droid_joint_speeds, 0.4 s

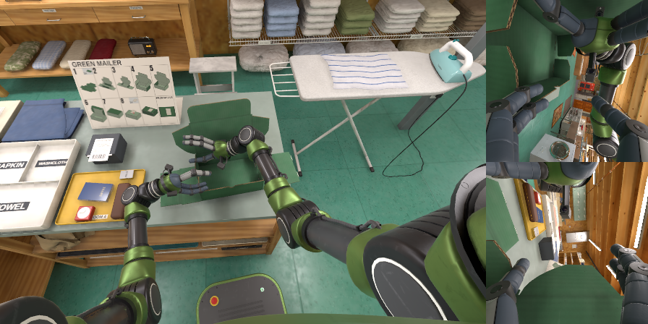R joints -9 20 68 51 -75 -82, 613 81 151, 14 99 3, -2 -3 100, 120, tips 0 -66 147, 12 71 147, -12 71 147. L joints 8 4 75 112 -97 81, 493 44 129, 9 -95 -30, 3 -30 95, 66, tips 0 45 145, 12 -43 147, -12 -34 146. Torso joints 718. Base. Camera 98 -12 850, 52 -11 -85, -20 -98 0

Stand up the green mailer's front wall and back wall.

[-0.01, -0.03, 0.04, -0.03, -0.01, 0.01, 0.00, 0.000, -0.007, -0.005, 0.000, 0.000, 0.000, 0.000, 0.000, 0.000, 0.00, 0.05, -0.09, 0.01, -0.01, -0.05, 0.37, 0.000, 0.000, 0.000, 0.000, -0.008, 0.000, 0.000, -0.017, -0.001, -0.001, 0.000, 0.000, 0.000]
